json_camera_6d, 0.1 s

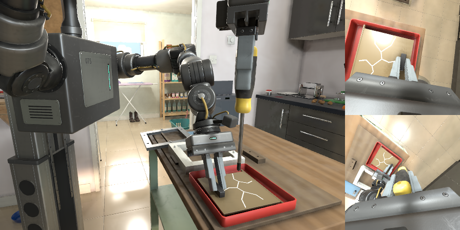R 111 -53 310, 0 97 23, -38 21 -90, 32. L 106 164 471, 13 95 -27, -96 6 -26, 13. Base. Camera 1216, 0 -97 -23
{"right": {"position": [0.111, -0.053, 0.310], "rotation": [0.924, 0.086, -0.372, -0.382, 0.213, -0.899], "gripper": 0.032}, "left": {"position": [0.106, 0.164, 0.471], "rotation": [0.236, -0.291, -0.927, -0.962, 0.062, -0.265], "gripper": 0.013}, "base": [0.000, 0.000, 0.000]}

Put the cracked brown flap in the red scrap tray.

{"right": {"position": [0.110, -0.054, 0.310], "rotation": [0.924, 0.086, -0.372, -0.382, 0.213, -0.899], "gripper": 0.000}, "left": {"position": [0.106, 0.172, 0.474], "rotation": [0.236, -0.291, -0.927, -0.962, 0.062, -0.265], "gripper": 0.033}, "base": [0.000, 0.000, 0.000]}
